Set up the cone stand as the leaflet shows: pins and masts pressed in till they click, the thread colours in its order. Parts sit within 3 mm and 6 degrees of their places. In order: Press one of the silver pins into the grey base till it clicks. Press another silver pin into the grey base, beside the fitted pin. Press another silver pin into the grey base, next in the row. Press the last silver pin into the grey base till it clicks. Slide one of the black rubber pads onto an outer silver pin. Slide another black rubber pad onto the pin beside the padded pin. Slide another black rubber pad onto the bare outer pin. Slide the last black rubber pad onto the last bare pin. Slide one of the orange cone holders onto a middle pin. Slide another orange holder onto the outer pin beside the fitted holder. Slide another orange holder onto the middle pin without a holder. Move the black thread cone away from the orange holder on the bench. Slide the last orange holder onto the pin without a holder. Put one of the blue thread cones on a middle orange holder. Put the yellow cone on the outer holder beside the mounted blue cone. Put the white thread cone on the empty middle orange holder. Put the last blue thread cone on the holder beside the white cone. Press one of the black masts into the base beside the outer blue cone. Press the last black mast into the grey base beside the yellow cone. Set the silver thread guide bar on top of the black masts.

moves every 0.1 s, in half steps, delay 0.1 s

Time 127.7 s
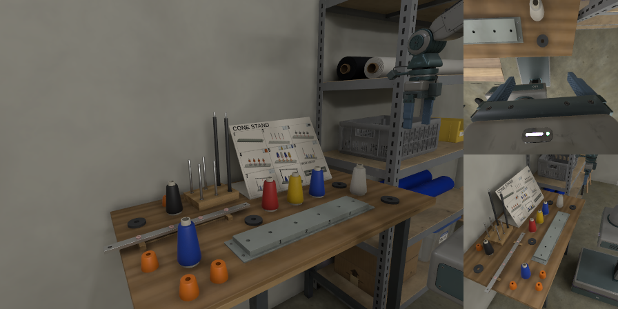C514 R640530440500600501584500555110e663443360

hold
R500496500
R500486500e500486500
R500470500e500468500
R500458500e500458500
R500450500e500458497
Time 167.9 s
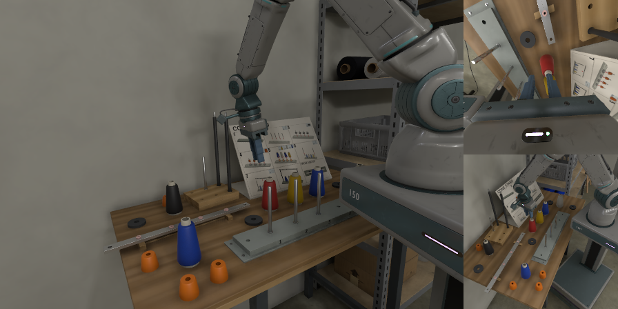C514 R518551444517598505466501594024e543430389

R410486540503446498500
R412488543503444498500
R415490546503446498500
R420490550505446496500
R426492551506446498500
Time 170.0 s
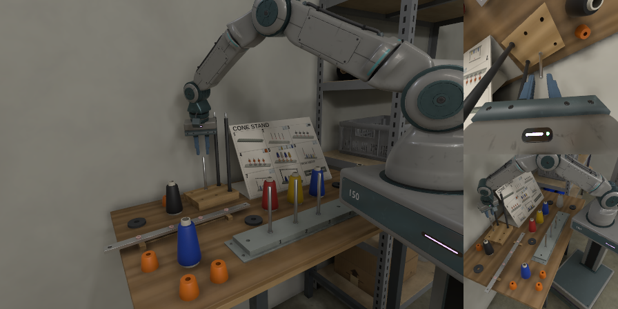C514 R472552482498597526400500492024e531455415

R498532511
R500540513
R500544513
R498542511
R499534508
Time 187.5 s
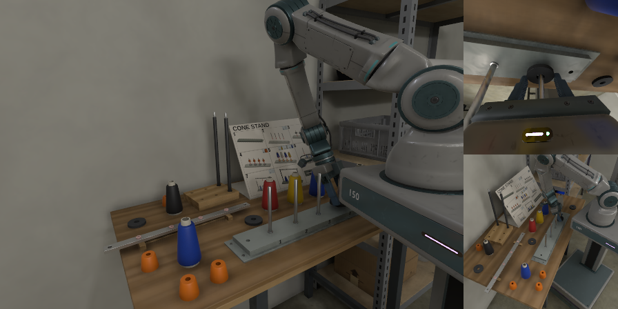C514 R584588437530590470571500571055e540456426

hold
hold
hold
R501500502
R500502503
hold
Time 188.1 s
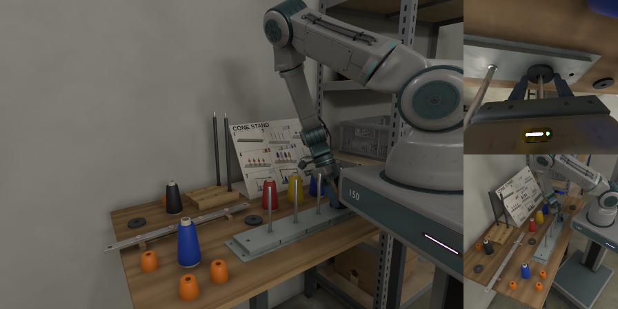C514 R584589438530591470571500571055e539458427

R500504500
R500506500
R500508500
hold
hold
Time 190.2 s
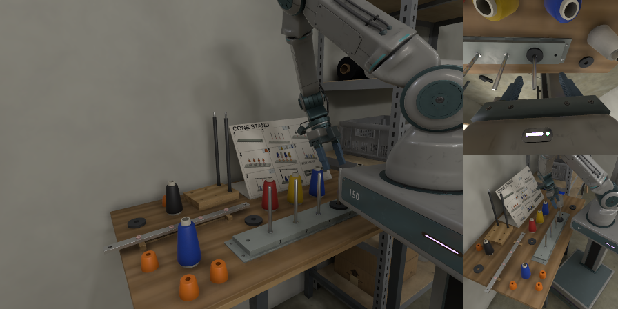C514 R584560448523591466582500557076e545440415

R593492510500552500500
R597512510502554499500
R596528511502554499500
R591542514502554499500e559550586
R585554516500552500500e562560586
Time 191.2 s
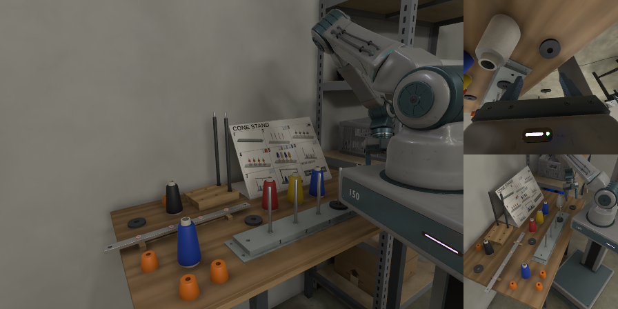C514 R629576455486591461594500465076e579462452

R529542508500520500500
R516524505500512500500
R507510502
hold
hold
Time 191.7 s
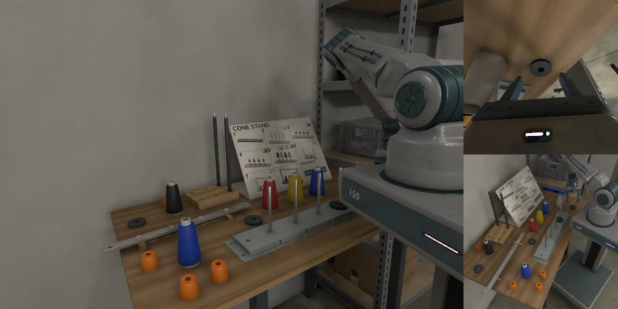C514 R636586457479591463586500449076e589471458

hold
hold
R498506494
R497516490
R495528486
R492534486
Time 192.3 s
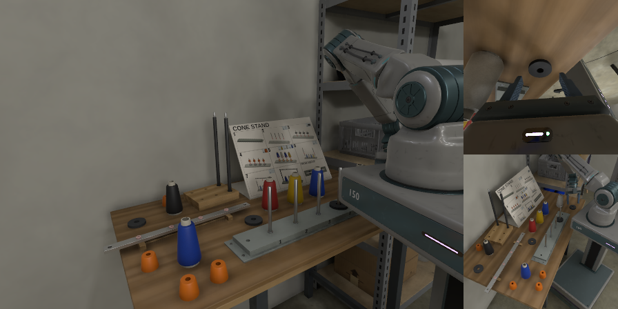C514 R635589456479591463586500449076e589472459

R490530487
R494522489
R496512495
hold
hold
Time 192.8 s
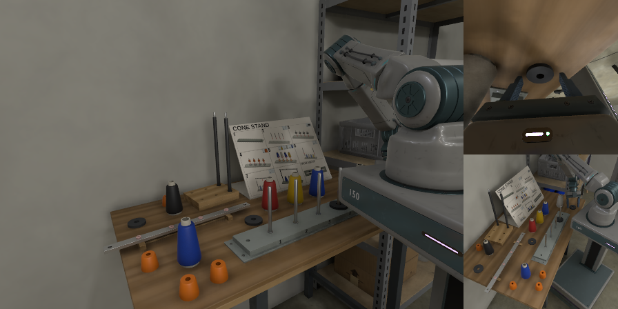C514 R633595453479591463586500450076e590475460

R500500500500500500460
R500500500500500500460
R500500500500500500460
R500498500500500500490
R500496500500500500490
R500486500500500500490e495492496
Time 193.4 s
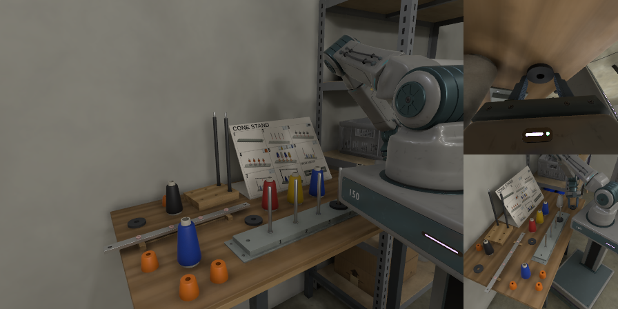C514 R633595453479591463586500450054e590475460

R500474500e488488494
R496462498
R495458496500498500500
R492464496
R492474496498498501500
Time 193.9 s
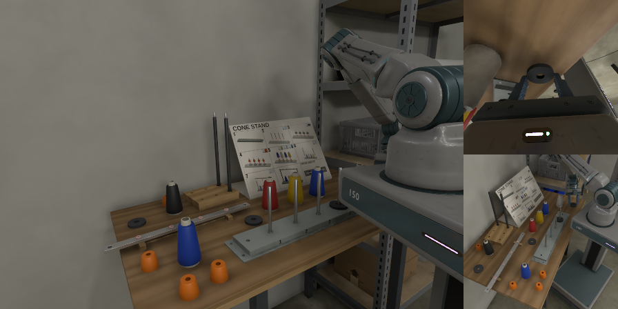C514 R633587453479591464587500450054e587470458

R496486498
hold
hold
hold
R493488498500498500500
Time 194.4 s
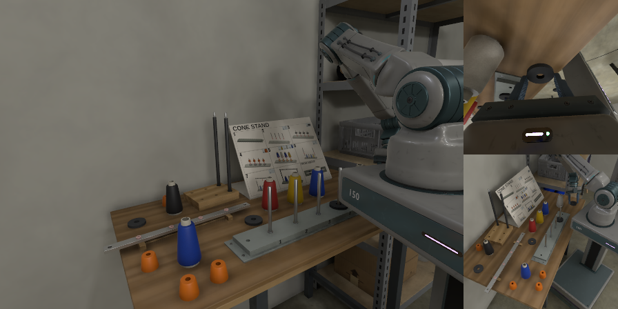C514 R632584452479590463587500451054e586467456

R484472495500496500500
R466450485498492501500
R448436477498488501500
R432430469498484501500
R422432466496480501500
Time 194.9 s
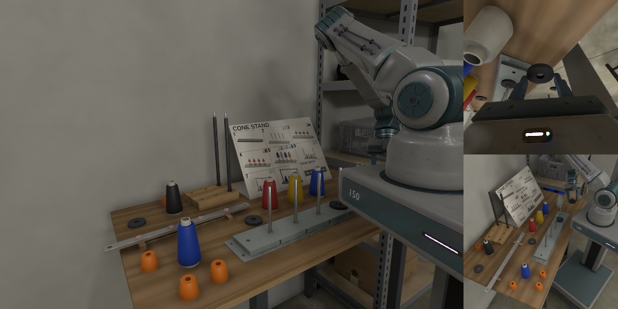C514 R623572449481590461590500457054e579458450

R418436464496478501500e430440427
R414442462496478501500e433442420
R413446460498476501500e441444412
R413450460498472501500
R410458460498468501500
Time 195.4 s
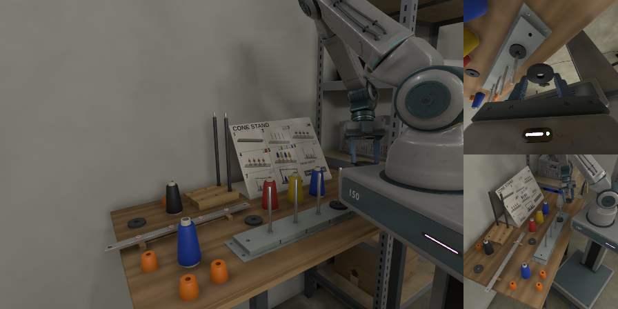C514 R600556439490590457597500478054e561441429

R407464462498466501500
R404476462497464500500
R405488464500462500500
R410506467501462502500
R421520474501468502500
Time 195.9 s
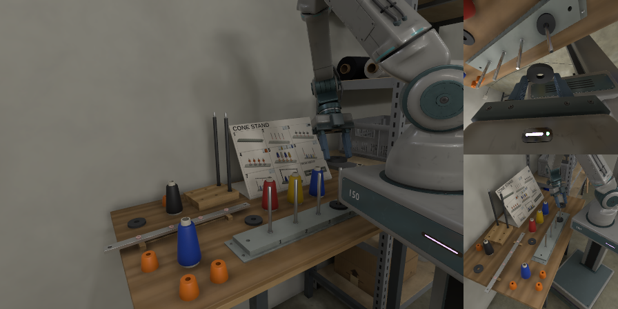C514 R575549429505589456599500511054e552430404

R442526483504478502500
R464524492504488502500e476510485
R485514496e484508495
hold
R500500500501500502500
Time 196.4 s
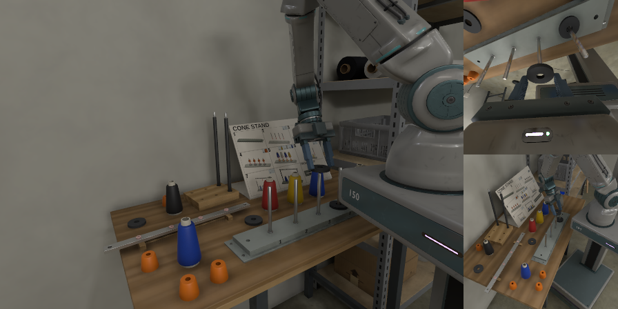C514 R564555425511590459597500526054e545432398

hold
hold
hold
hold
R501504502
R501508502
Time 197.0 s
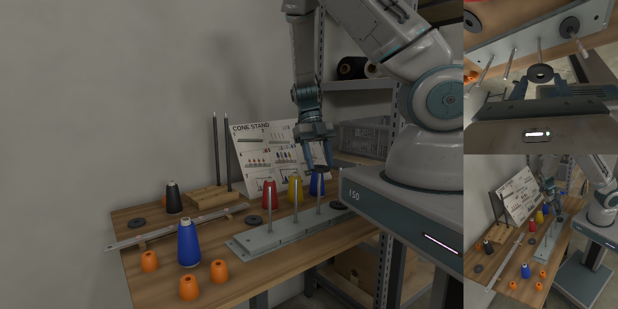C514 R564555425510591459597501526054e545431398

R498514501
R500520500
R500536500
R500552500
R501570502
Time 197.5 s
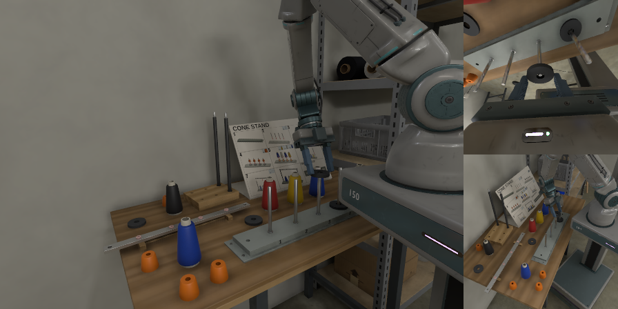C514 R564560425510591459597501525054e543435401

R501584502
R500586500
R500580500
R500566500
R500548500
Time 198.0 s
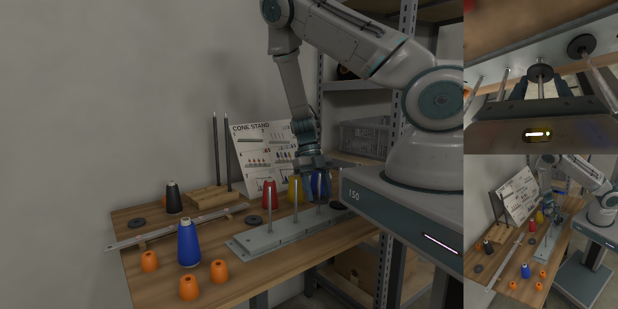C514 R564581426511590459597500526054e535451415

R500528500
R500514500e491514504
Re492508499
hold
R500500500
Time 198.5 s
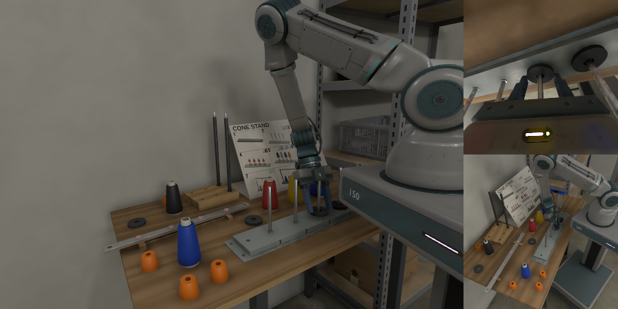C514 R564589426510591459597500526054e533457420

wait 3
R500500500
R498502501
R498504501
R500506500
R502508499
hold
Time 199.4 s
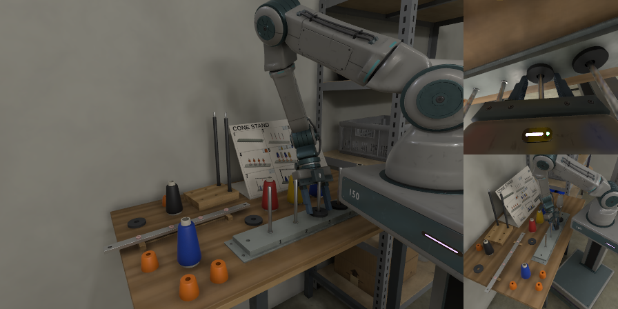C514 R563589426510591459597500526054e533458420

hold
R500502500500500500500
hold
hold
R500502500500500500521
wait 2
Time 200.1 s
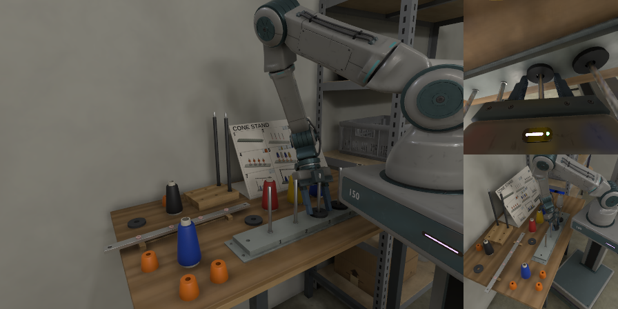C514 R563590426511591459597500526066e532458420

hold
R500492503
R499480508
R488464517500498500500
R471452524500494500500
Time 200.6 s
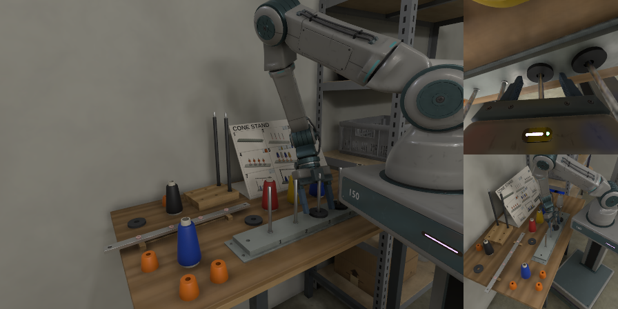C514 R563588427511591459597500526075e533457419

R445452524500486500500
R417462520500476500500
R400476507497468500500
R394490492497462500500
R394502482500462500500
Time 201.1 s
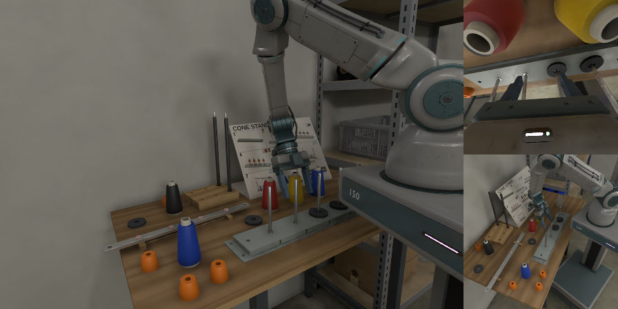C514 R546577432518590461591500542075e529451407

R393512480503466500500e460526443
R398522491503470500500e459540458
R408534507501476502500e462552483
R428536517498484501500
R453530518498490501500
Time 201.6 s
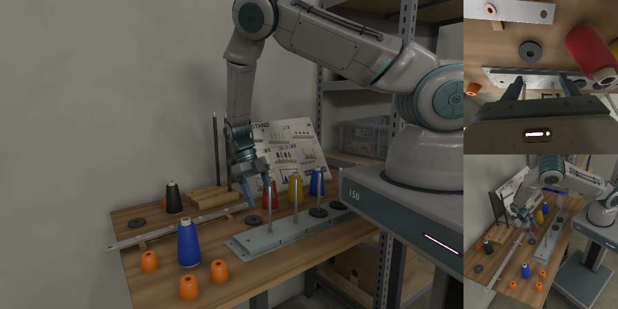C514 R519581429529591469574499567075e518460395

R475520514
hold
R498502501
hold
hold
hold
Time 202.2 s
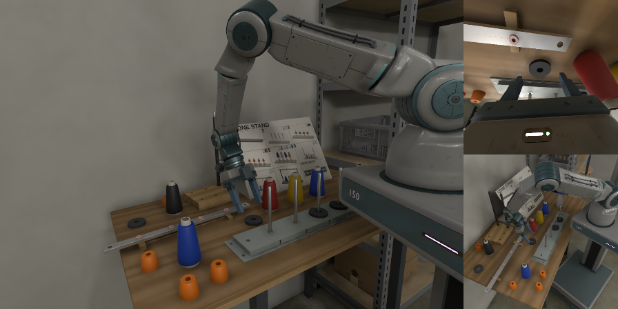C514 R512586432530591470571500570075e515466396

R504508495500498500500
R506518488
R509528486500500500500
R512532489
R510530490
R507524492
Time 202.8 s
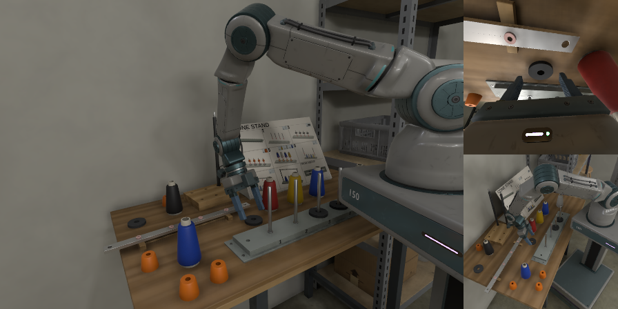C514 R514591429530591470571500570075e514469397

R505512496
hold
R500500500
R500500500500500500460
R500500500500500500460
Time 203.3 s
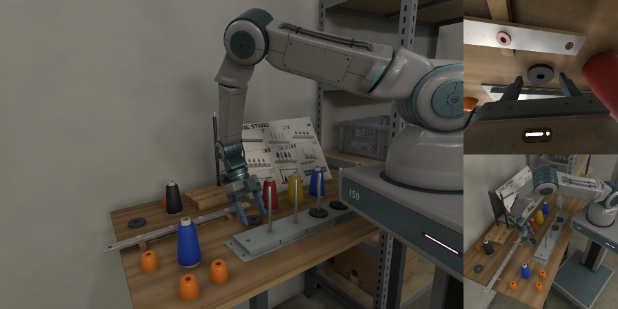C514 R515595428530591470571500570075e514471397

R500500500500500500460
R500500500500500500490
R500498500500500500490
R500486500500500500490
R500472500
R500462500
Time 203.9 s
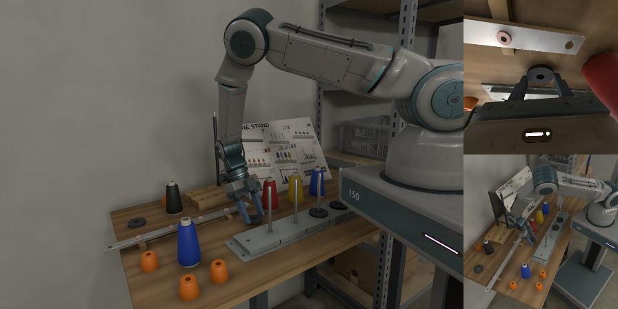C514 R514593428530591470571500571055e514470397

R500460497
R500466497
R500476497
R502488499
hold
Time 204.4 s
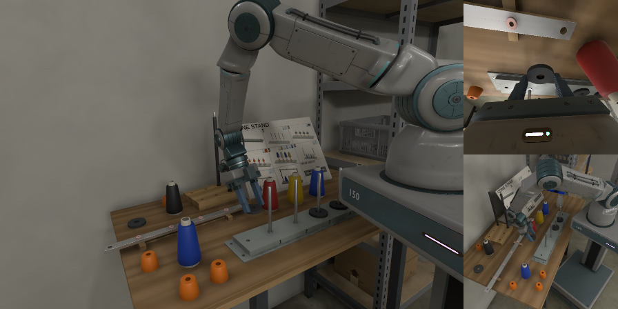C514 R515585428530591470571500571055e516463395

R500498500
hold
hold
hold
R502486499
R502468496
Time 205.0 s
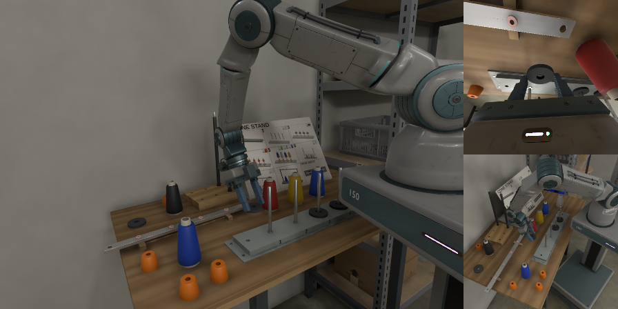C514 R515584428530591470571500571055e517462394

R505440486e518456471
R508418477
R512406466500500500500
R517404460
R523414448
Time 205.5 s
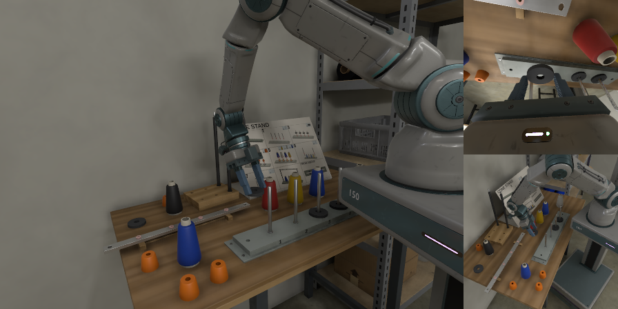C514 R516567423529591470571500570055e524449387

R526430438
R525460434
R525486436
R518508451
R510516467
